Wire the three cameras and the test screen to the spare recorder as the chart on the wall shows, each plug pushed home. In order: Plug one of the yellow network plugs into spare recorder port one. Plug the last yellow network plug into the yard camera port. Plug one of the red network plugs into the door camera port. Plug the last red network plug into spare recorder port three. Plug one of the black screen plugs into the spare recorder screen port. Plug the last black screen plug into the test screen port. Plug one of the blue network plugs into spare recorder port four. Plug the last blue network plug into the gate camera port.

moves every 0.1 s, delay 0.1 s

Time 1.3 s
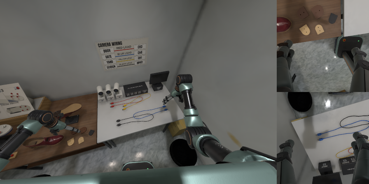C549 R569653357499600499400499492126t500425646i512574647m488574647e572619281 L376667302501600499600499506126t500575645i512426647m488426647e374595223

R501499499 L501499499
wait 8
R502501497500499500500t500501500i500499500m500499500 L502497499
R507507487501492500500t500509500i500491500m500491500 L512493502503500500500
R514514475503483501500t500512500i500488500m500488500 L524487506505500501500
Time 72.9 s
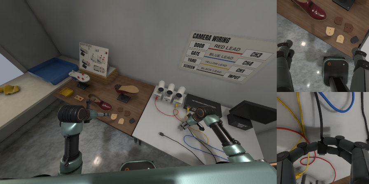C549 R597679321487599505413491451012t500482629i512509629m488514630e616609239 L433636318499591542600499506126t500575645i512426647m488426647e431632230

R561500503500525499500
R560504504500525499500
R558507504500524498500
R560508504500524498500
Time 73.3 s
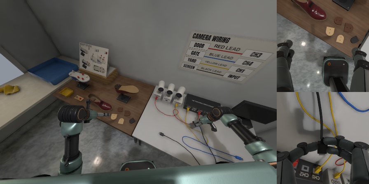C549 R623680323491599509401492485012t500482629i512509629m488514630e623600241 L433636318499591542600499506126t500575645i512426647m488426647e431632230

R560508503500524498500
R561508503500524498500
R555509507500520498500
R543510513500515498500
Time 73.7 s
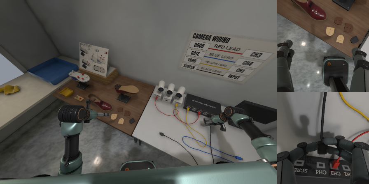C549 R648684325496599510402494519012t500482629i512509629m488514630e622600250 L433636318499591542600499506126t500575645i512426647m488426647e431632230

R526510516500509498500
R512509515
R504505510
R500501504
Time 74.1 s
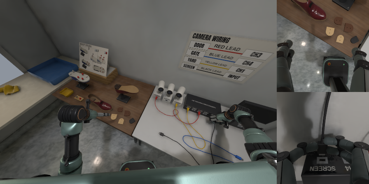C549 R659689331498599511405495530012t500482629i512509629m488514630e616602263 L433636318499591542600499506126t500575645i512426647m488426647e431632229

hold
hold
hold
hold
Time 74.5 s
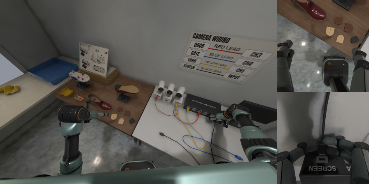C549 R659689332499599511405496530012t500482629i512509629m488514630e616602264 L433636318499591542600499506126t500575645i512426647m488426647e431632230

hold
R498498500
R498498499
R498498499
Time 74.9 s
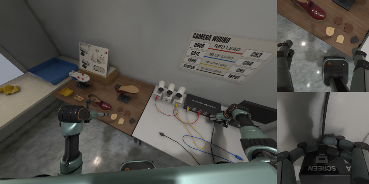C549 R659689332499599511405496530012t500482629i512509629m488514630e616602264 L433636318499591542600499506126t500575645i512426647m488426647e431632229

hold
hold
hold
R500499501500501500500
R501499503499502500500
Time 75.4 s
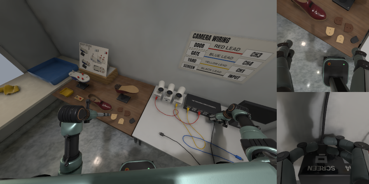C549 R659689332499599511405496530012t500482629i512509629m488514630e616602264 L433636318499591542600499506126t500575645i512426647m488426647e431632230

R502498505
R501497505499501500500
R501497504
R501497503
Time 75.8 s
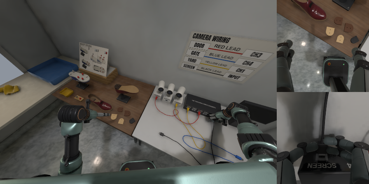C549 R659689335499600509405496532012t500482629i512509629m488514630e614601269 L433636318499591542600499506126t500575645i512426647m488426647e431632229

R502498503
R502498504
R502498505
R502498506
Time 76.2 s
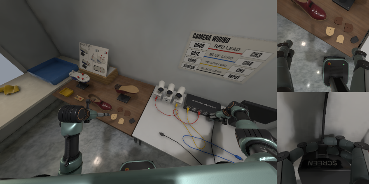C549 R660689336499600509405496532012t500483629i512509629m488514630e613600274 L433636318499591542600499506126t500575645i512426647m488426647e431632230

R502498507
R502498507
R503498508
R503498507
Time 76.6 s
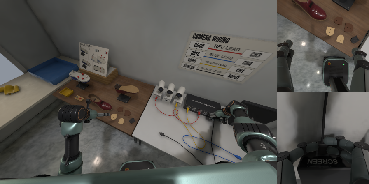C549 R661689338498600509405496532012t500483629i512509629m488515630e612597280 L433636318499591542600499506126t500575645i512426647m488426647e432632230

R502497507
R502497508e497483520
Re497486516
R501501501500500500500e500502498
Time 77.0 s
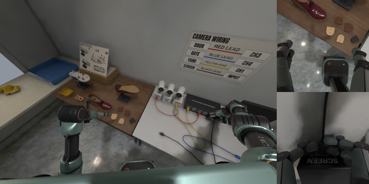C549 R662689339498600508405496532012t500483629i512510629m488515630e611591287 L433636318499591542600499506126t500575645i512426647m488426647e432632231

hold
hold
hold
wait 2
R501501500
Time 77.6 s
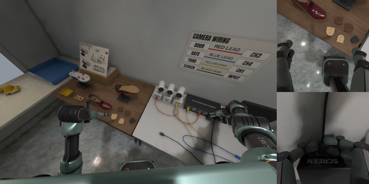C549 R662689338498600508405496532012t500483629i512510629m488515630e612594284 L433636318499591542600499506126t500575645i512426647m488426647e432632230

R500500499
R499500498
hold
hold
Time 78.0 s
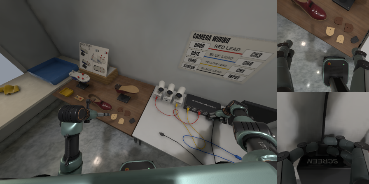C549 R661689337499600509405496532012t500483629i512510629m488515630e612597279 L433636318499591542600499506126t500575645i512426647m488426647e431632230

hold
R500500501t500514492m500486494
R500500502t500509495i500496497m500492496
R499499501t500499500i500506500m500501499
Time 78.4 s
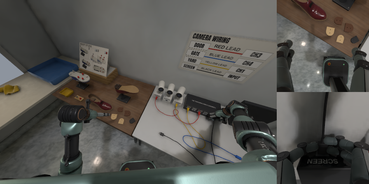C549 R661689338498600508405496532012t500483629i512510629m488515630e612596281 L433636318499591542600499506126t500575645i512426647m488426647e432632230

R499499500t500493500i500512501m500508500
R499496498t500492501i500513502m500510501
R497492496t500492501i500514502m500509501
R495484491t500497501i500507501m500504501
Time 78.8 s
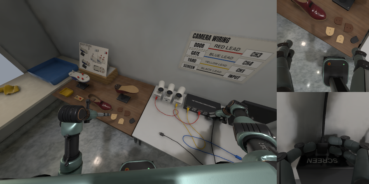C549 R660688337498600508405496532030t500475630i512522630m488523631e613599275 L433636318499591542600499506126t500575645i512426647m488426647e431632229

R493477486i500502500m500501500
R489475483500499500500t500501500
R479479480500495500500
R471482479500492501500
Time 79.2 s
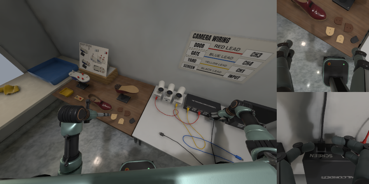C549 R656679331499600508405497530033t500475630i512525631m488524631e621600258 L433636318499591542600499506126t500575645i512426647m488426647e431632230

R459486480500487501500
R447491483501481501500
R437496485501477500500
R435499486501476500500
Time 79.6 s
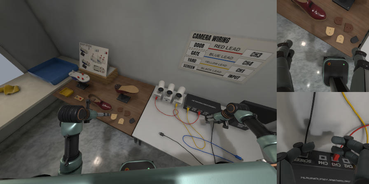C549 R636676324497600508400497505032t500475630i512524631m488524631e627594243 L433636318499591542600499506126t500575645i512426647m488426647e431632230

R438500488501476501500
R437500488501475501500
R438500490501475500500
R435502490501475500500
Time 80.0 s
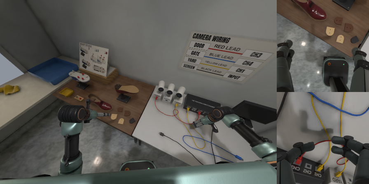C549 R610676319495600508404497470032t500475630i512524631m488524631e623600236 L433636318498591542600499506126t500575645i512426647m488426647e431632230

R436504490500476500500
R436506489500476500500
R436506489501476501500
R435507488501476501500
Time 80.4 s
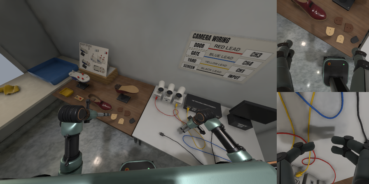C549 R583679314492599507420497440032t500475630i512524631m488524631e605618232 L433636318498591542600499506126t500575645i512426647m488426647e431632230

R436507488501476500500
R437507488501476500500
R441507488501477500500
R450507490500481500500
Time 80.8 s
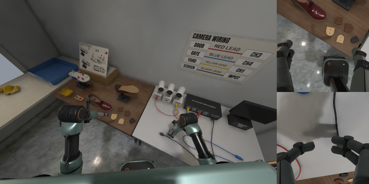C549 R558682309490599505445498416032t500475630i512524631m488524631e574630227 L433636318499591542600499506126t500575645i512426647m488426647e432632230

R464505493500486500500
R476503495500490501500
R487502496500494501500
hold
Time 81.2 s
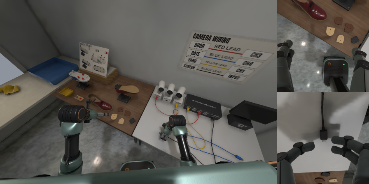C549 R547684307488599503459498409032t500475630i512524631m488524631e558631225 L433636318499591542600499506126t500575645i512426647m488426647e432632230

hold
hold
R500499499
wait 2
R501500498
hold
